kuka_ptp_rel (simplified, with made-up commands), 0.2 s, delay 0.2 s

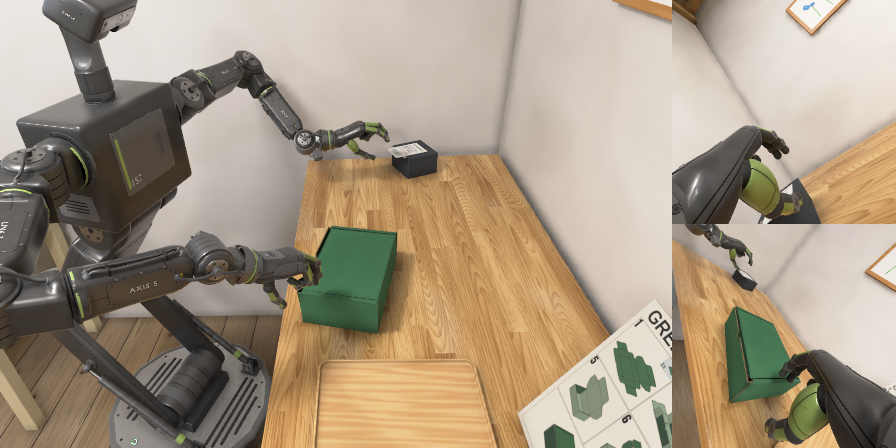R joints 81 58 -92 111 82 -28 -5, 492 -119 933, 20 21 -96, 51 81 29, 60, tips 15 9 124, 24 84 125, 6 84 125, -10 40 66, -21 39 59. L joints 35 92 -77 109 -47 -59 139, 472 547 942, 75 33 -58, -53 -23 -82, 56, tips 15 -11 125, 24 -82 126, 6 -83 125, -10 -40 66, -21 -39 59. Torso joints 405. Base. Camera 827 -749 1543, -30 78 -55, 94 34 -5

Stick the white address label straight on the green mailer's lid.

R: PTP_REL {A1 -0.90, A2 -3.68, A3 2.56, A4 -8.81, A5 9.63, A6 -8.05, A7 -13.48}
L: PTP_REL {A1 -1.67, A2 -3.65, A3 -0.86, A4 -5.87, A5 1.71, A6 -4.68, A7 1.63}
L: GRIP(44.3)
L: SET_thumb({thumb_x -0.9, thumb_y -2.3, thumb_z 0.1})
L: SET_index({index_x 0.0, index_y 2.7, index_z 0.0})
L: SET_middle({middle_x 0.0, middle_y 2.4, middle_z 0.0})
L: SET_ring({ring_x 0.0, ring_y 0.0, ring_z -0.3})
L: SET_little({little_x -0.1, little_y 0.0, little_z -0.3})
